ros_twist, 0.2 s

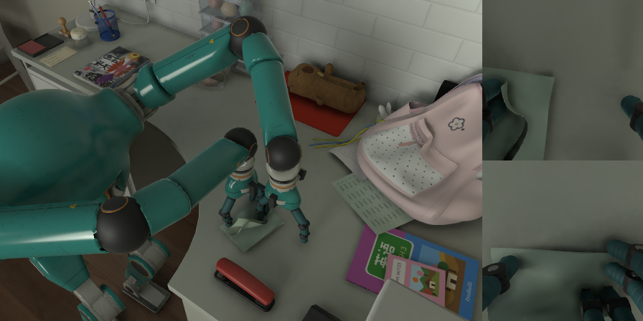R 414 225 17, 1 1 -100, 16 99 1, 80, tips 0 -49 145, 12 48 147, -12 48 147. L 521 244 23, 8 -1 -100, 99 -14 9, 109, tips 0 64 146, 12 -63 147, -12 -61 147. Camera 754 -259 829, -40 56 -73, 82 57 -1

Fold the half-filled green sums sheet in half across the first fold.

right_twist: {linear: {x: 0.000, y: 0.000, z: 0.000}, angular: {x: 0.00, y: 0.00, z: 0.00}}
right_gripper: {position: 0.081}
right_thumb: {thumb_x: 0.000, thumb_y: 0.000, thumb_z: 0.000}
right_index: {index_x: 0.000, index_y: 0.000, index_z: 0.000}
right_middle: {middle_x: 0.000, middle_y: 0.006, middle_z: -0.002}
left_twist: {linear: {x: 0.023, y: -0.007, z: 0.058}, angular: {x: -0.02, y: 0.01, z: -0.09}}
left_gripper: {position: 0.111}
left_thumb: {thumb_x: 0.000, thumb_y: 0.000, thumb_z: 0.000}
left_index: {index_x: 0.000, index_y: 0.000, index_z: 0.000}
left_middle: {middle_x: 0.000, middle_y: -0.005, middle_z: -0.003}
